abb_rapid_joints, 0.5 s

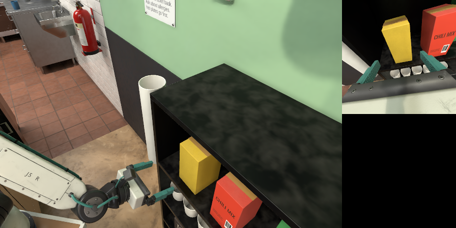R joints 83 3 139 -58 -44 -146, 429 -536 160, 67 -66 -34, -70 -71 0, 110. Camera 48 -648 761, 75 14 -65, 17 -99 -2
MoveAbsJ [82.9,2.7,138.8,-58.2,-43.6,-145.8], vmax, fine, tool0;
g_MoveTo 109.6;

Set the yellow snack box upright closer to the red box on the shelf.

MoveAbsJ [84.8,-0.5,140.7,-62.7,-42.1,-142.1], vmax, fine, tool0;
